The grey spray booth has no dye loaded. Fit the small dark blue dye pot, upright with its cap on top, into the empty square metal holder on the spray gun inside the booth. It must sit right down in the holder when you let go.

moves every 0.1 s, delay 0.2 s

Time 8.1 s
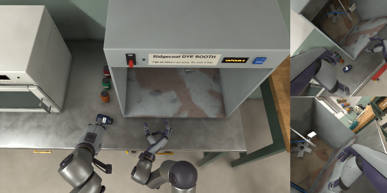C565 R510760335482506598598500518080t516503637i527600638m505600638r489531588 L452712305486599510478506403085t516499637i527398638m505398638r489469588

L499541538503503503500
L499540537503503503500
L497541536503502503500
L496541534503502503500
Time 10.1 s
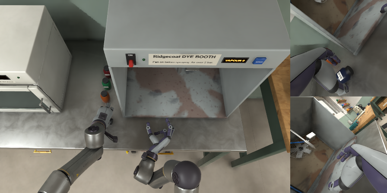C565 R512760335482506598598500518080t516503637i527600638m505600638r489531588 L447768344480596517470510405075t517493637i527402638m505402637r489470587

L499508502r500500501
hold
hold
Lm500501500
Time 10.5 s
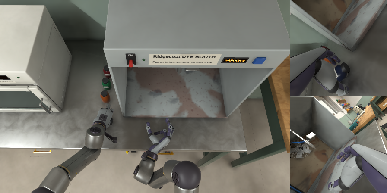C565 R512760335482506598598500518080t516503637i527600638m506600638r489531588 L446774345480596517470511405080t517497637i527400638m505400638r489470588

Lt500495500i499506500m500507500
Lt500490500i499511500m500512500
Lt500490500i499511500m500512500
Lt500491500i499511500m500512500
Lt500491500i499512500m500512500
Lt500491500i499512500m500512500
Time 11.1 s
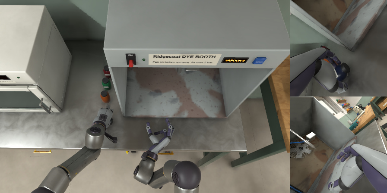C565 R512760335482506598598500518080t516503637i527600638m506600638r489531588 L446774345480596517470511405060t517488637i526411638m506412638r489470588

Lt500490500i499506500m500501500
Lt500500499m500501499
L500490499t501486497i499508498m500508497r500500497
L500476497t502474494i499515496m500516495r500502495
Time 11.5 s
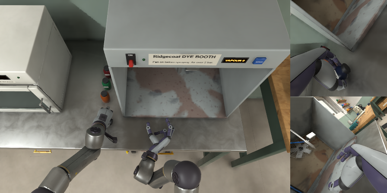C565 R512760335482506598598500518080t516503637i527600638m505600638r489531588 L446774345480596517470511405044t517481638i525421639m506420638r489470588

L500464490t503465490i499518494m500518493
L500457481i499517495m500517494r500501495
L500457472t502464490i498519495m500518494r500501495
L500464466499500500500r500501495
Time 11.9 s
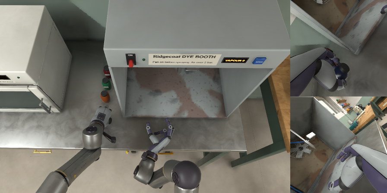C565 R512760336482506598598500518080t516503637i527600638m506600638r489531588 L445762342480596518470511405041t517480637i525423638m505423637r489471583

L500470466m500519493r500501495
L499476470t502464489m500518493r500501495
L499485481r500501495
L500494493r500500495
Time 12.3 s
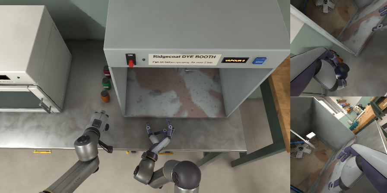C565 R512760336482506598598500518080t516503637i527600638m505600638r489531588 L445747329480596518470511405040t517480637i525424638m506423638r489472577

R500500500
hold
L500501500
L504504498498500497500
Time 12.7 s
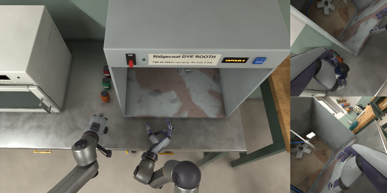C565 R512760335482506598598500518080t516503637i527600638m506600638r489531588 L445744325480596517470511405040t517480637i525423638m506423638r489472572

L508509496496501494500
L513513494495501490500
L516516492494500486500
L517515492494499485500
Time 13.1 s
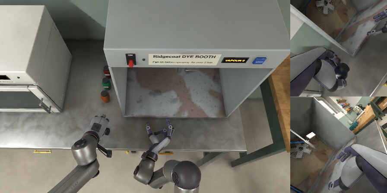C565 R512760335482506598598500518080t516503637i527600638m506600638r489531588 L448747324486598513470509405040t517480637i525423638m505423638r489472571

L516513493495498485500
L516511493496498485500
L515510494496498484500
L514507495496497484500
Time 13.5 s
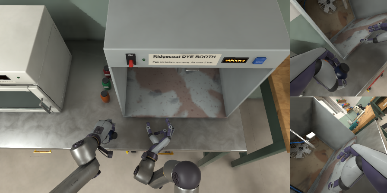C565 R512760335482506598598500518080t516503637i527600638m505600638r489531588 L456753320509599505474507404040t517480637i525423638m505423638r489472571

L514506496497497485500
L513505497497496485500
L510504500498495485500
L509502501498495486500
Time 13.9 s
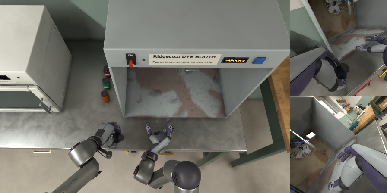C565 R512760335482506598598500518080t516503637i527600638m506600638r489531588 L463756318532595500480507402040t517480637i525423638m505423638r489472571

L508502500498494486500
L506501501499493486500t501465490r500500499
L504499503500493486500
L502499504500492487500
